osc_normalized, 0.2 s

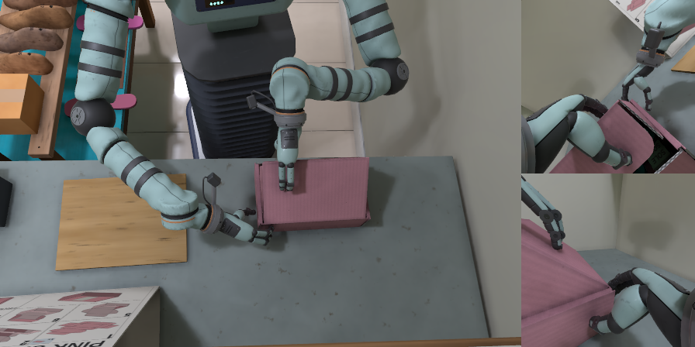R 568 -38 61, -27 62 -74, 86 50 10, 44, tips 13 12 104, 18 69 105, 3 68 105. L 488 26 141, 24 -4 -97, -96 13 -24, 64, tips 12 0 104, 18 -76 105, 4 -77 106. Base. Camera 771 -115 981, -32 10 -94, 20 98 4

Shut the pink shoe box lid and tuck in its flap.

[0.000, 0.000, 0.000, 0.000, 0.000, 0.000, -0.08, 0.000, 0.000, 0.000, -0.001, -0.007, 0.000, 0.000, 0.000, 0.000, 0.006, -0.005, -0.047, -0.007, -0.048, 0.000, -0.19, 0.001, -0.008, 0.003, 0.000, 0.000, 0.000, 0.000, 0.000, 0.000, 0.000, 0.000, 0.000]
